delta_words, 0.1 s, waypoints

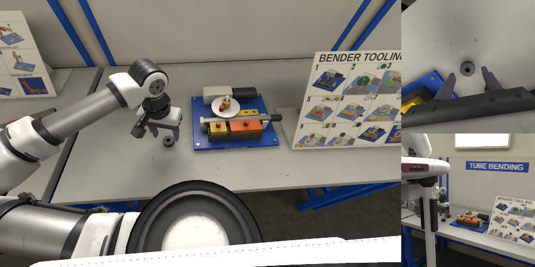R -112 457 301, -1 100 1, -98 -1 20, 60. Base. Head -4 56. Camera 513, 0 83 56, 100 0 0

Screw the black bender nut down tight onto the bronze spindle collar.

R right 1 down 35 away 1 tipnear 1 tipleft 1 B500500500 E498498
